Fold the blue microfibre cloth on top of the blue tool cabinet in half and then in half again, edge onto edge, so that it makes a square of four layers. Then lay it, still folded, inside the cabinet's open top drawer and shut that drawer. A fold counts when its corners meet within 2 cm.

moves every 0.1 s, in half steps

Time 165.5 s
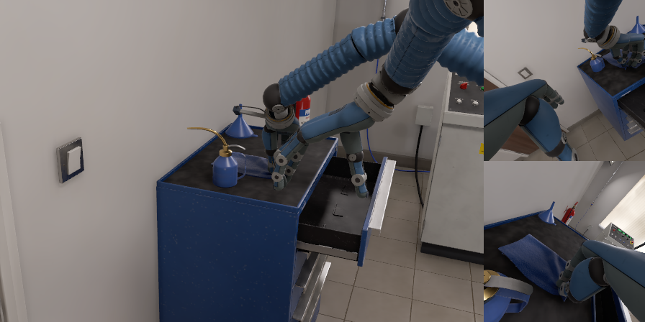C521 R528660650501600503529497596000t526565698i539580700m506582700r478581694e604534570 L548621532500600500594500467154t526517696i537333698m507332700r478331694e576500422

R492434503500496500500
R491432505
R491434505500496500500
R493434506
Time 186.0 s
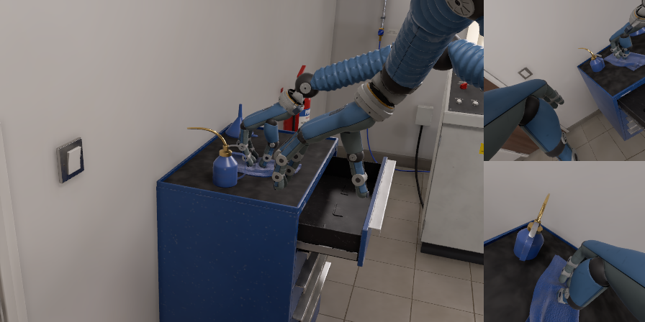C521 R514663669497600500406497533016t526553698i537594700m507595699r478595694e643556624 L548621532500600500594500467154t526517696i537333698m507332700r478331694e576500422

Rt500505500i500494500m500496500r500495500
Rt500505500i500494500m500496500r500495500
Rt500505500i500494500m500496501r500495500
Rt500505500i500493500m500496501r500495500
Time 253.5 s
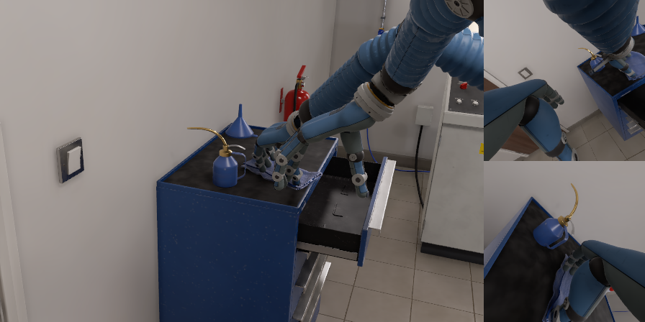C521 R532662642520592533427491568107t524508697i537641700m507641700r478642693e596533531 L548621532500600500594500467154t526517696i537333698m507332700r478331694e576500423

R521506474t503500501m499500500r500500501
R514504480m499500500r500501500
Rt504497500m500501500
Rt505496500m501500500
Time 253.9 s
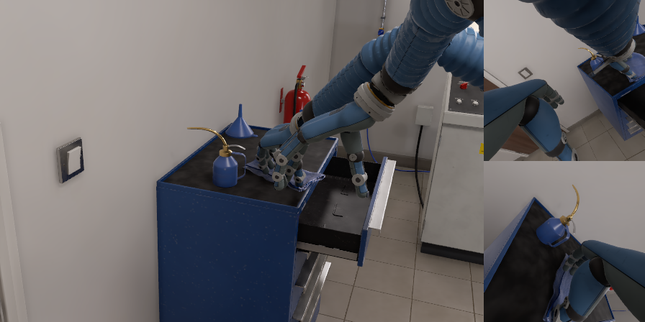C521 R534662640520592533427492568105t524511698i537641700m506641700r478642694e596532528 L548621532500600500594500467154t526517696i537333698m507332700r478331694e576500423

Rt505496500
Rt505496500
R502494496500500500500t504502500i500498500m500496500r500495500
R504484495501502503500t503511500i500490500m500488500r500488500
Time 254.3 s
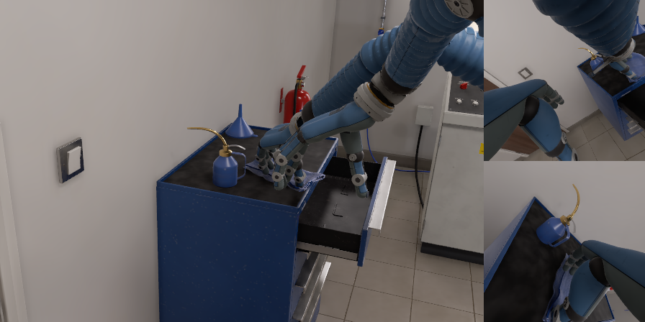C521 R534662640521592532427493568105t524510698i537641700m507640700r478641693e597532529 L548621532500600500594500467154t526517696i537333698m507332700r478331694e576500423

R504472495t502512500m500488500r500488500
R504462497t500512500i500490500m500488500r500488500
R501454503500500504500t500510500i500489500m500488500r500488500
R500458509496500505500t500509500i500488500m500488500r500488500
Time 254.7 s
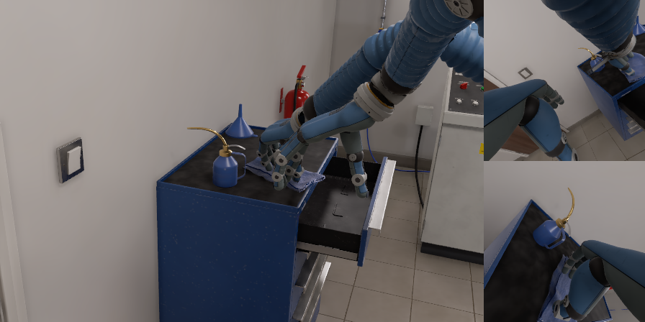C521 R534657640519592533427491568075t526524698i537627700m507624700r478624694e598528528 L548621532500600500594500467154t526517696i537333698m507332700r478331694e576500422

R501466516490500507500t500509500i500487500m500488500r500488500
R501478521488500507500t500509500i500487500m500488500r500488500
R500482524487500509500t500509500i500486500m500488500r500488500
R500484524487502509500t500509500i500487500m500489500r500489500
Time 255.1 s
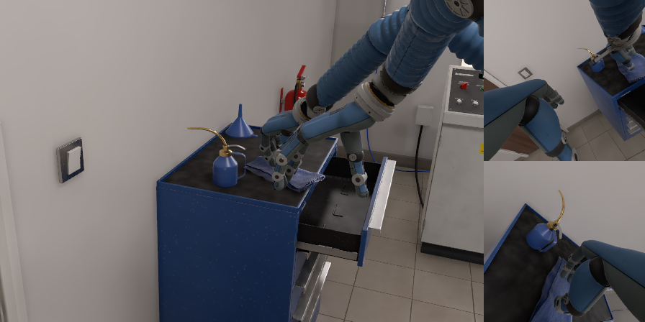C521 R534653643516595527428492569047t527536698i537609700m507608700r478608694e602521538 L548621532500600500594500467154t526517696i537333698m507332700r478331694e576500423

R498484523486502511500t500510500i500493499m500495500r500495500
R498484523486500511500t500510500i500496499m500496500r500497500
R500488524486500511500t500502499i500496499m500498499
R499488526488500512500t501510497i500491498m500495498
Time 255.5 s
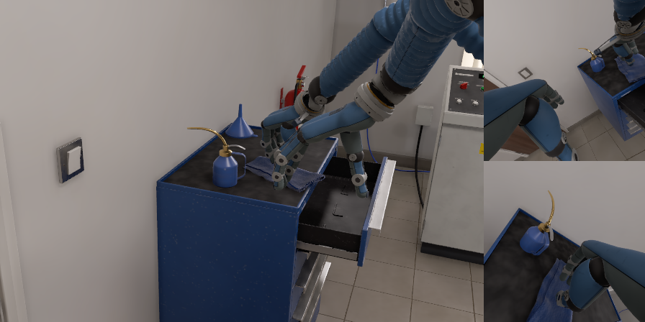C521 R533652647510598519429494570029t527546698i536601699m508601700r478602694e608516551 L548621532500600500594500467154t526517696i537333698m507332700r478331694e576500422

R500488524486500511500t500501500i500501500m500499500
R498488523486500511500t501511498i500497499m500497499
R500486524486500511500t501519495i500493497m500495498
R500488524486502511500t499498501i500502501m500501501
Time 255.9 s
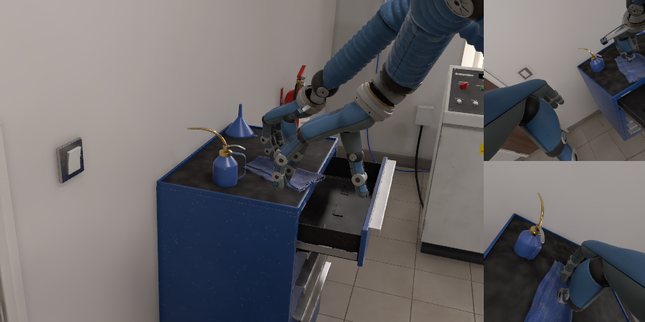C521 R532651651505599511429495570012t528558695i536594697m508597698r478602694e615513566 L548621532500600500594500467154t526517696i537333698m507332700r478331694e576500422

R501488527488502512500t500501500i500499500m500501500
R498488523489502510500t499487504i500507503m500505502
R500488520489500508500
R499490511
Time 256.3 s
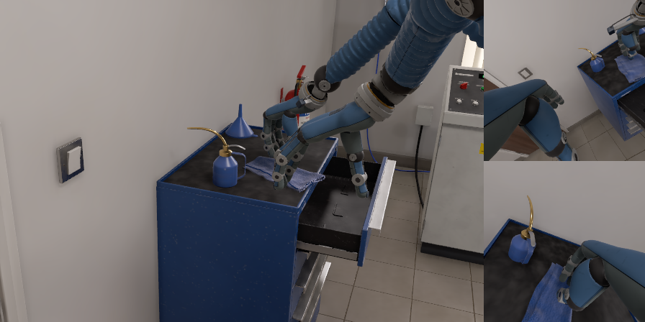C521 R531649656499600504430497571023t527551697i537599700m508600699r478602694e622512578 L548621532500600500594500467154t526517696i537333698m507332700r478331694e576500422

R503492504496500505500
hold
hold
R502496496
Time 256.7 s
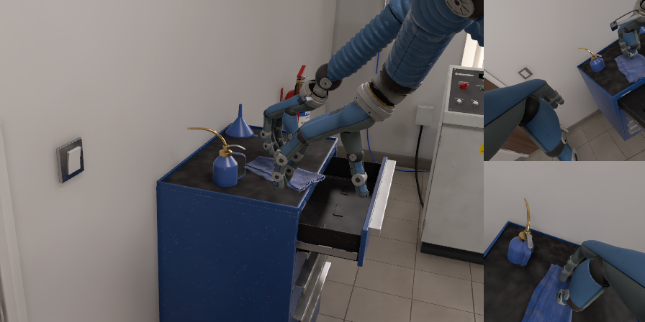C521 R531649657497600502430497571026t527549698i537600700m508601700r478602694e625512581 L548621532500600500594500467154t526517696i537333698m507332700r478331694e576500422

R501500498
R503514499
R504532502500502500500
R505548503
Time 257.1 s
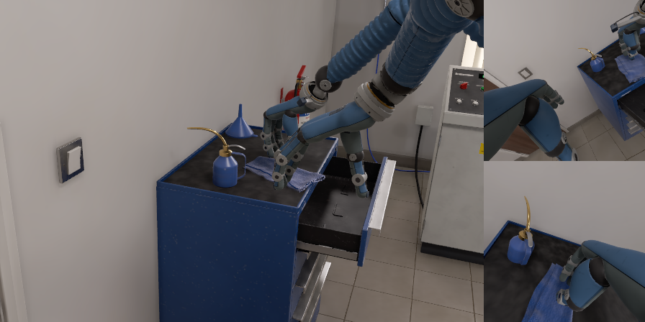C521 R531651657498600502430497572026t527549698i537600700m508601700r478602694e624513582 L548621532500600500594500467154t526517696i537333698m507332700r478331694e576500422

R505554503
R505550503503502499500
R506542501
R503524499502502501500
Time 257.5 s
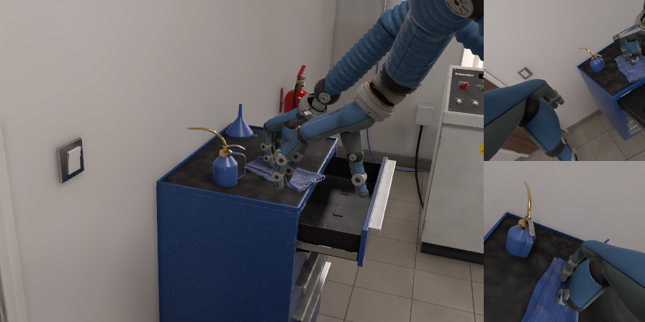C521 R532661658498600502431497572026t527549698i537600700m508601700r478602694e619519582 L548621532500600500594500467154t526517696i537333698m507332700r478331694e576500422

hold
hold
Ri501501500m499500500
hold
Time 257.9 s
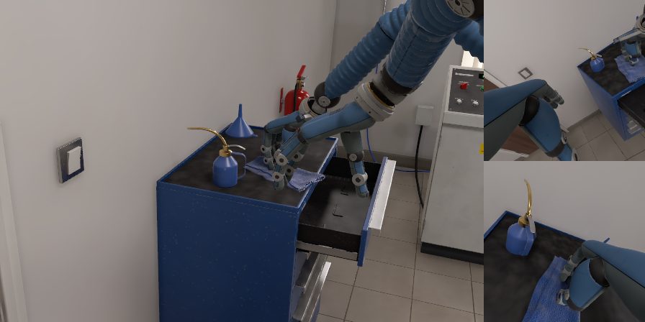C521 R532663658498600502431497573026t527549698i537600700m507601700r478602694e618520582 L548621532500600500594500467154t526517696i537333698m507332700r478331694e576500422

hold
R502500496
R502502496
hold
R502502496i500501499
R502504496t500501500
Rm501500500
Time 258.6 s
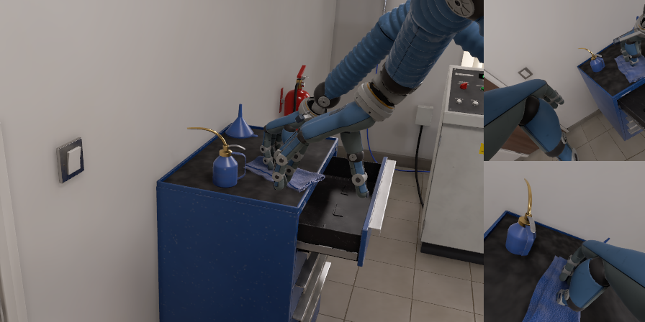C521 R532663658498600502431497573026t526549698i537601699m507601699r478602694e618521582 L548621532500600500594500467154t526517696i537333698m507332700r478331694e576500422

hold
Ri499501501
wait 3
Rt500505500i500496500m500495500r500495500
hold
